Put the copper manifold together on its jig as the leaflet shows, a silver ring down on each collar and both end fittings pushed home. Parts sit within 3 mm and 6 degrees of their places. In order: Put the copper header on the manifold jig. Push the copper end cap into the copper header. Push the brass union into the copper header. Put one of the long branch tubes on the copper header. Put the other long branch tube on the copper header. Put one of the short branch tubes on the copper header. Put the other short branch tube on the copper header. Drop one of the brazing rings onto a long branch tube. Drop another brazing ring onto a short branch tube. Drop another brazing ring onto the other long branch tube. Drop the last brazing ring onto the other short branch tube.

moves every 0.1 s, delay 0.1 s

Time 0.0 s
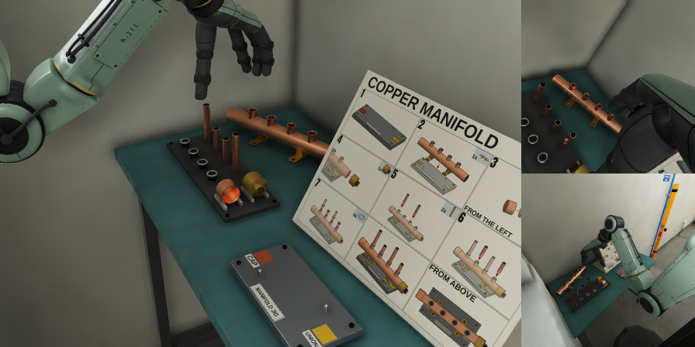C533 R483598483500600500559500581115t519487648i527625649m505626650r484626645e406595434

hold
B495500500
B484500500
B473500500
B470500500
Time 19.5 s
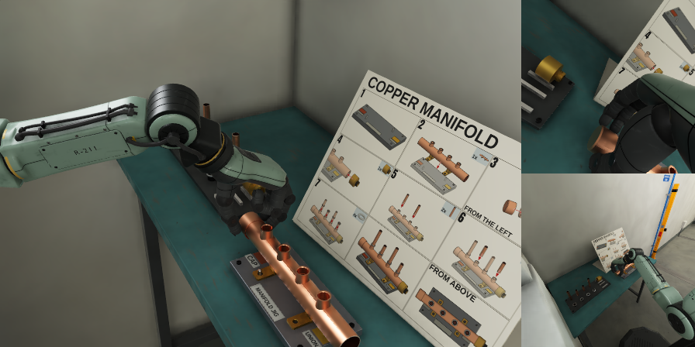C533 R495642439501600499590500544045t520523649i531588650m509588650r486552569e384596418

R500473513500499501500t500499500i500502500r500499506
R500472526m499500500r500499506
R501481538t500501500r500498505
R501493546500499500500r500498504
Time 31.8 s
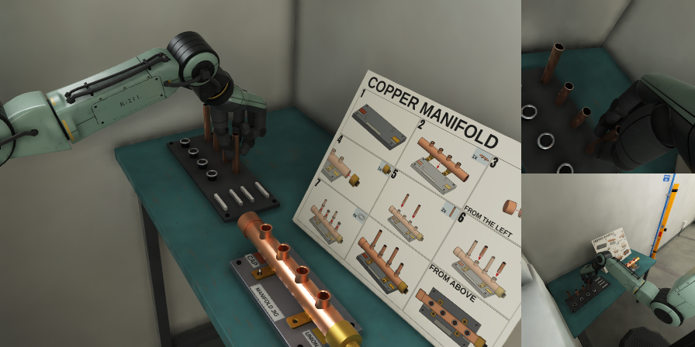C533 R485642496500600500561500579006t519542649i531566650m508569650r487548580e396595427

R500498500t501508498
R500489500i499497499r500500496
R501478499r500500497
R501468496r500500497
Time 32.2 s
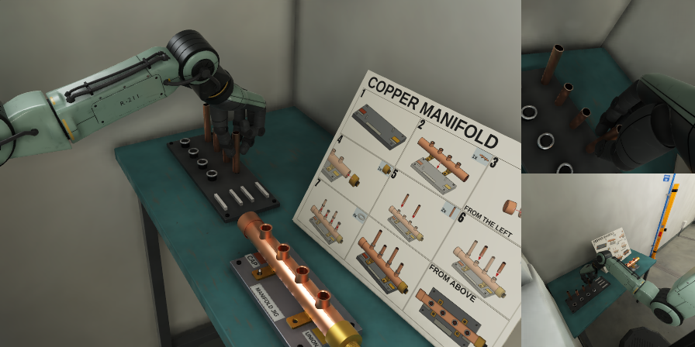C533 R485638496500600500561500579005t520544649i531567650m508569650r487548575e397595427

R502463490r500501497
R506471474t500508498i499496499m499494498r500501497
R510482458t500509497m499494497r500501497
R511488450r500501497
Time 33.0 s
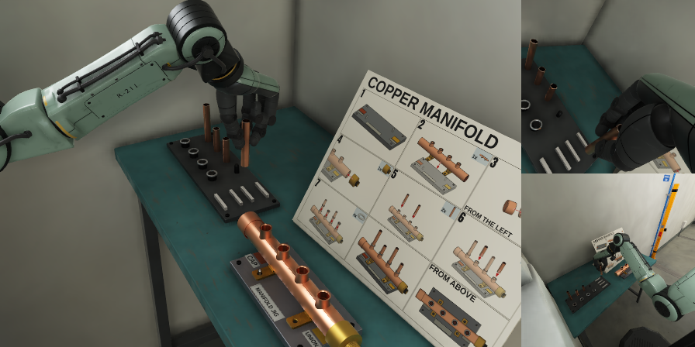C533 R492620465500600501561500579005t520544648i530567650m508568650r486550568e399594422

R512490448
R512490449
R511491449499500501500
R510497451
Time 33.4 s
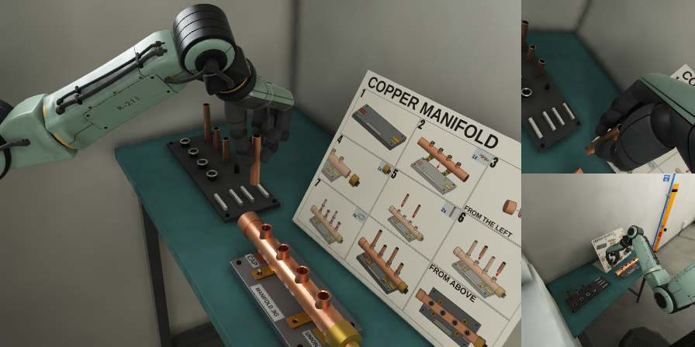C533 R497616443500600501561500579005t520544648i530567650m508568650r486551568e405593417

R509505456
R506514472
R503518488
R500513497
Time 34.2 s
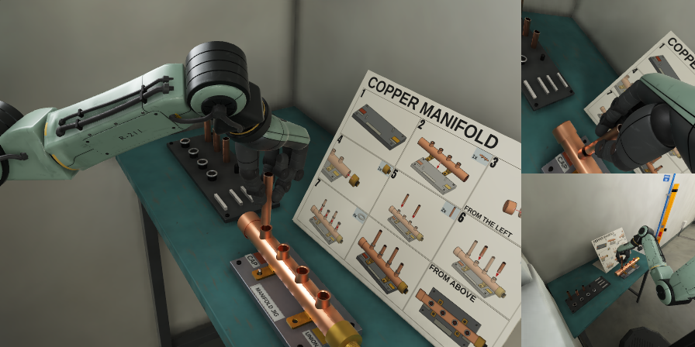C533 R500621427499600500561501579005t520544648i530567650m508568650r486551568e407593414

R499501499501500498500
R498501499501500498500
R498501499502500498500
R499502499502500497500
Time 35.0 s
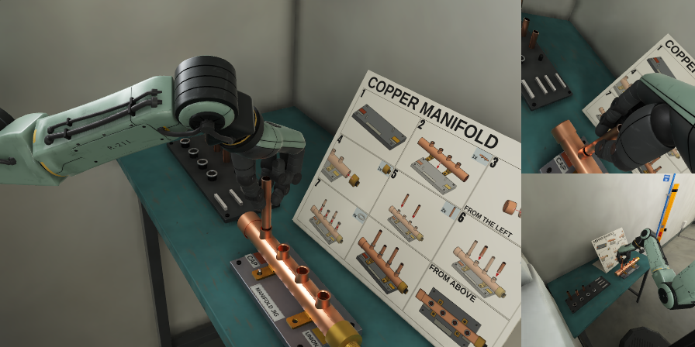C533 R500624427504600504561495579005t519544649i530566650m508568650r486551568e403594414

R500509500
R499506500
hold
R500500500
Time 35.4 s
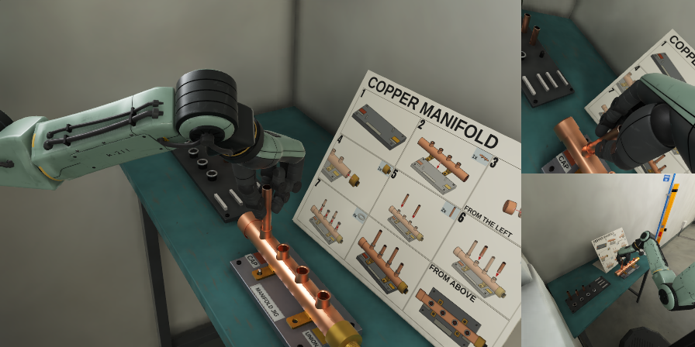C533 R500627427504600504561495579004t519544649i530566650m508568650r486552568e402594414

hold
Rt500507498i500498499m500496498
Rt500502500i500499500m500499500
Rt500499500i500501500m500501500
hold
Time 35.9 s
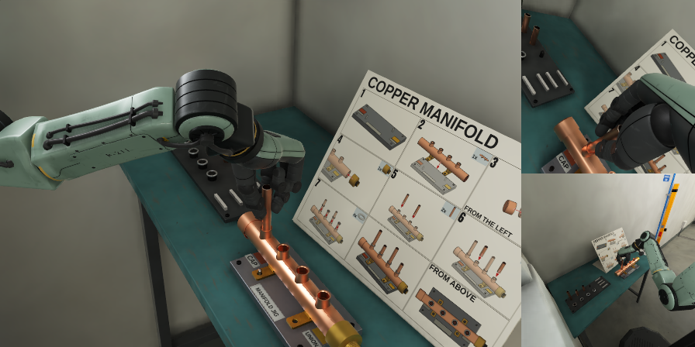C533 R500627427504600504561495579007t519542649i531567650m508569650r486552568e402594414

Rt500499500i500501500
Rt500499500i500501500m500501500
Rt500497500i500503500m500503500
R500499500t500493500i500508500m500508500r500499503
R500491500t500492499i500510500m500508499r500497507
R500480500t501495499i500507500r500497508
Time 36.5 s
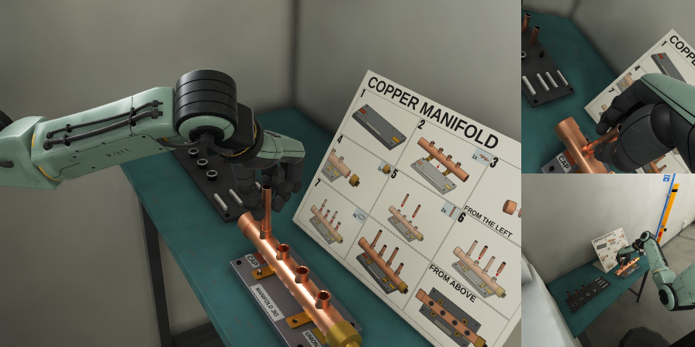C533 R500626427504600504561495579017t519537649i531573650m508575650r486551569e402594414

R500467501r500498508
R499456503
R495458515r500500503
R491469530
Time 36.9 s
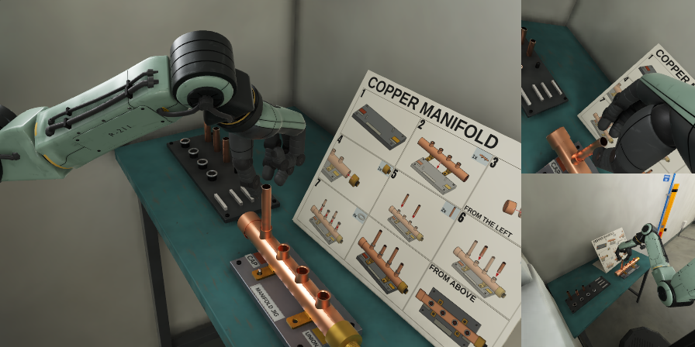C533 R499610428505600504561494579025t520534648i531578650m508579649r487548578e407593414

R488484542499500501500r500500501
R486497548
R485504549500500501500
R485506548
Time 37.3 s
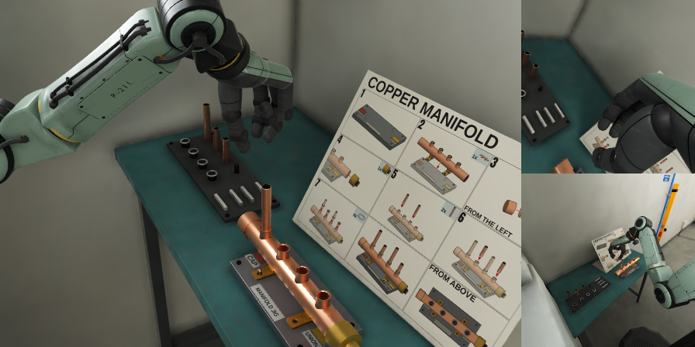C533 R494605447503600502561496579025t520534648i531578650m508579649r487548579e403594419

R486506548
R485506548500499501500
R485505549
R485505549
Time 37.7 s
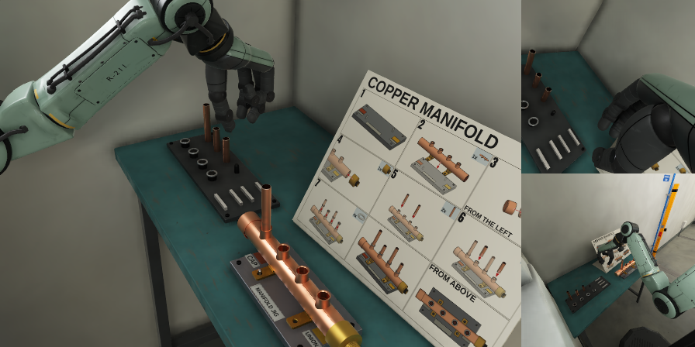C533 R487608468502600501561498579025t520534648i531578650m508579649r487548580e399594423

R485506549
R485506548500500500500
R485506548500500501500
R485506549
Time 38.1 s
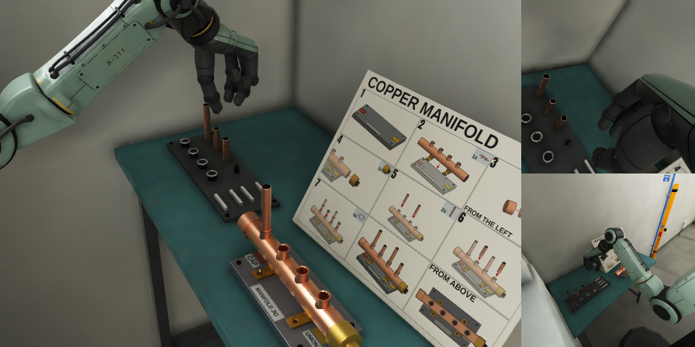C533 R480610489501600500561499579025t520534648i531578650m508579649r487548580e398594428

R486505549
R485506549
R485507549
R486508548500500501500
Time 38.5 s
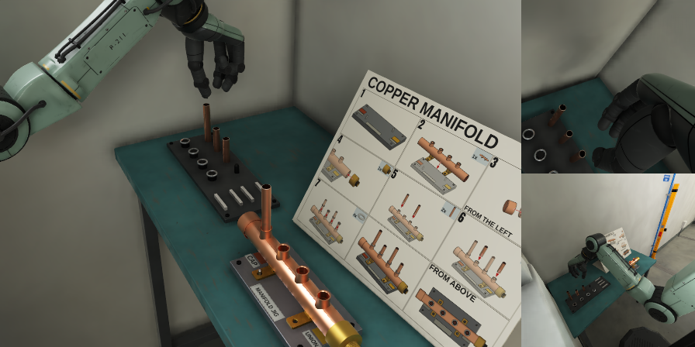C533 R473613511501600500561499579025t520534648i531578650m508579649r487548580e399593435

R488517541
R491528534
R494530520
R498525507
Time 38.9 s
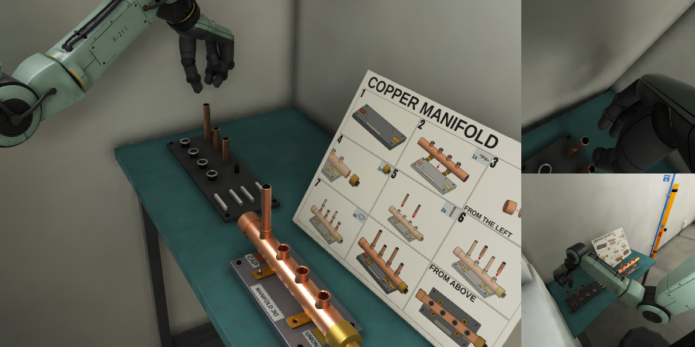C533 R468622528499600499561501579025t520534648i531578650m508579649r487548580e400592441

R500515501
R500506499
hold
hold
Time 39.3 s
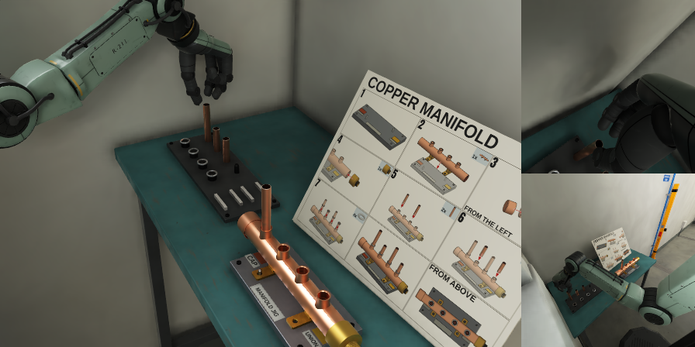C533 R468627529500600500561500579025t520534648i531578650m508579649r487548580e399592440

R500508499
R500518499
R500525499
R500527500i500499500m501499500
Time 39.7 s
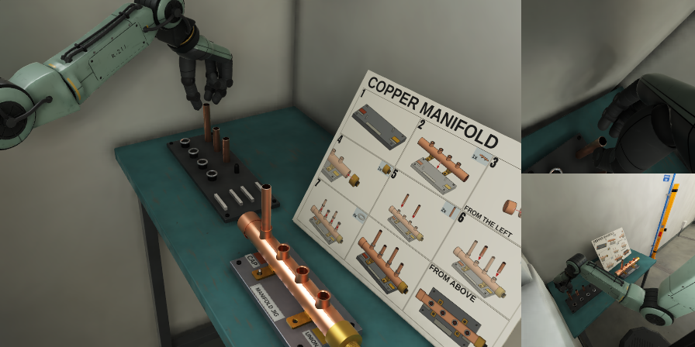C533 R468633529500600500561500579025t520534648i531578650m508579649r487548580e398593438

R500523500t500504500i500496500m501496500
R500516500
R500507499i500496500m500496500
Rt500503500i500496500m500496500
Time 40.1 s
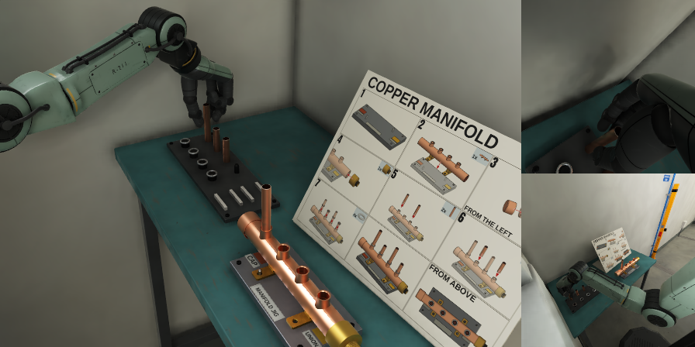C533 R468641529500600500561500579018t520537648i531574650m509575649r487548580e397593438

R500500500i500496500m500496500
Rt500503500i500495500m500496500
Rt500503500i500495500m500496500
Rt499503500i500495500m500496500
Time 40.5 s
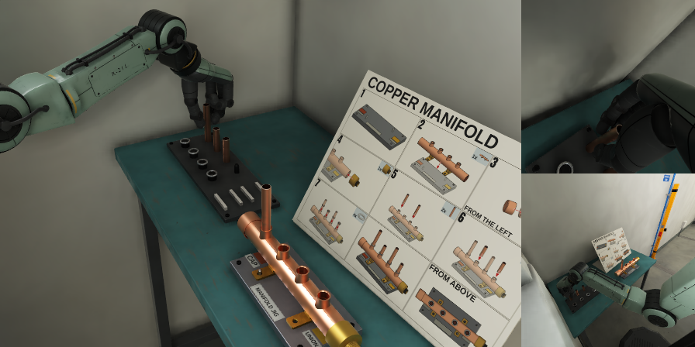C533 R468642529500600500561500579011t520540648i531569650m508570649r487548580e397593438

Rt499503500i500495500m500496500
Rt500499500i500498500m499500500
R500498500t501503499i500499499m499499499r500500499
R500490500t501508497i499498498m500497498r500500497
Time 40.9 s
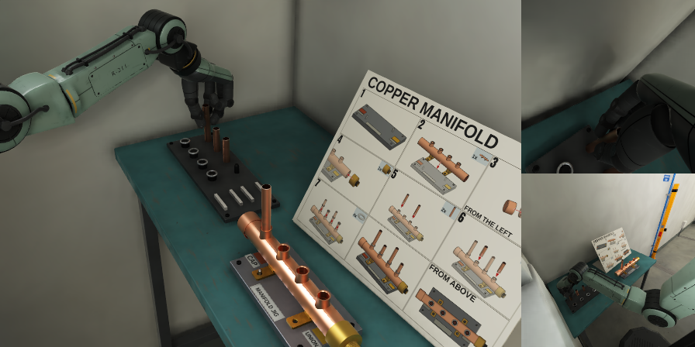C533 R468641529500600500561500579008t519540649i531566650m508568650r487548580e397593438

R500479500t501508498i499498499r500500496
R500467499t500505499m500498499
R502461496r500500497
R509466482t500505499i499497499m499497499r500500497
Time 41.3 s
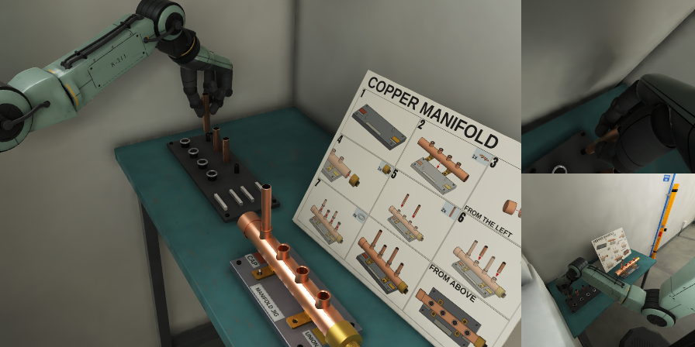C533 R468631528500600500561500579006t520542648i531566650m508568649r487548576e398593439

R516477467t500506499r500500497
R521487457t501507498i499496499m500496499r500501497
R522493453r500501497
R522496452499500501500t501508497i500495498m500495498r500501497
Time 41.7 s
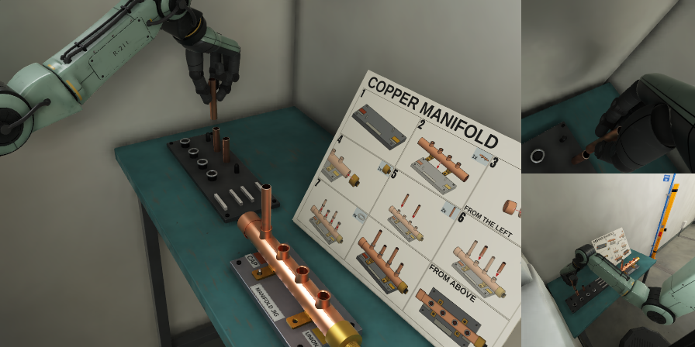C533 R475622513500600501561500579005t520543648i530566650m508568650r487549572e399594433

R522496453t500507498r500501497
R523496453
R522496453498500500500
R522496453i499497499r500502499
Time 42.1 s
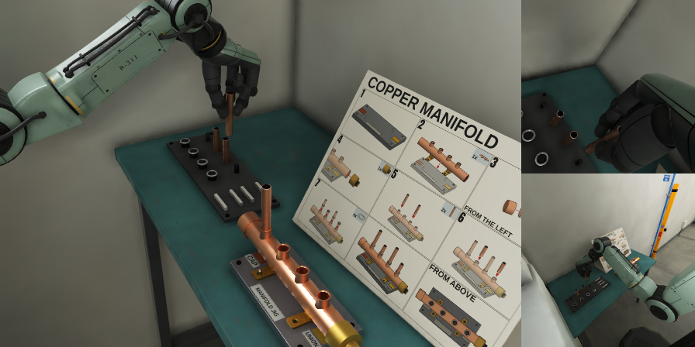C533 R485620492499600500561500579004t520542648i531564649m508568650r486550568e400594428

R522496453
R522496453
R522496453
R523496453
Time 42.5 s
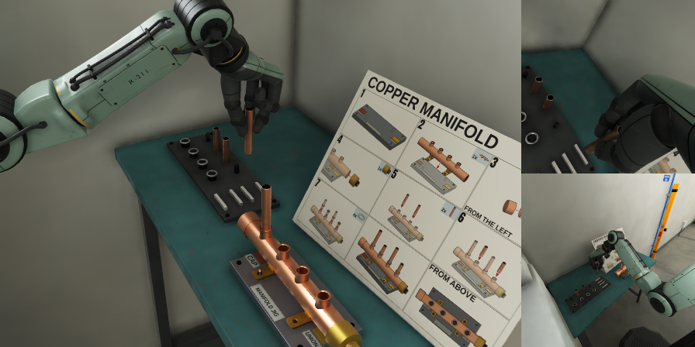C533 R495618472499600499561501579005t520543648i531565649m508568650r486552568e405593424

R522496454
R521496454
R520496453498500501500
R519496452
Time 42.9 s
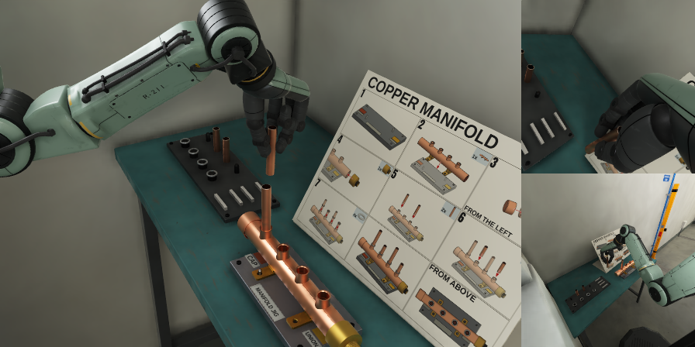C533 R504616451499600499561501579005t520543648i531565649m508568650r486552568e413591419

R516496451
R512496450
R509495450
R506495450
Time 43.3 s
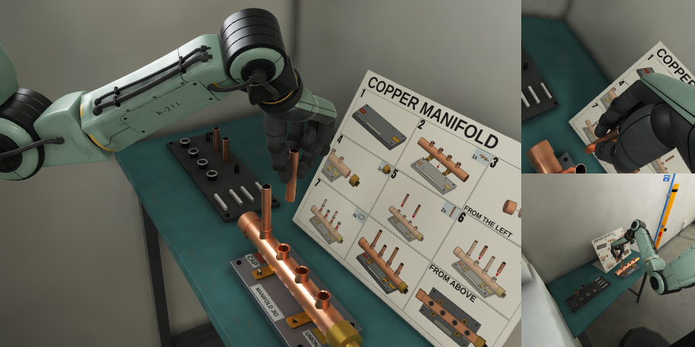C533 R511615429498600498561502580005t520543648i531565649m508568650r486552568e419588412

R504497449
R502504452
R502510457
R501517473
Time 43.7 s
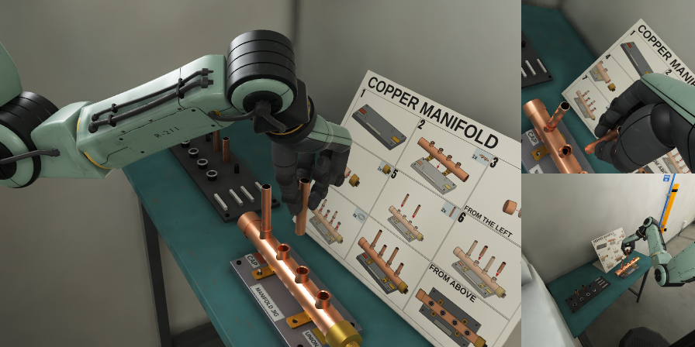C533 R513615407499600498561502580005t520543648i531565649m508568650r486552568e422586404

R501519490
R500512499498501500500
hold
R499500500
